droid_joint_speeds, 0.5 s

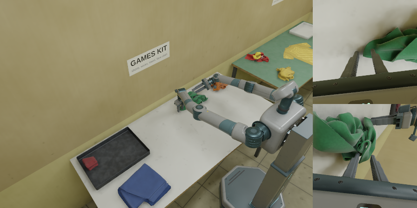R joints 68 15 -62 33 122 -53 -168, 893 -62 89, 36 81 -45, 19 41 89, 36. L joints 80 10 -93 34 89 -70 25, 847 159 16, 14 -7 -99, 0 -100 7, 38. Torso joints 699. Base. Camera -313 1221 1625, 59 -40 -70, -61 -79 -6

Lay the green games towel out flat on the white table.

[0.02, -0.06, 0.03, -0.14, 0.02, -0.05, -0.08, 0.77, 0.00, -0.02, 0.00, -0.01, 0.00, 0.00, 0.00, 0.75, 0.000, 0.000, 0.000, 0.000]
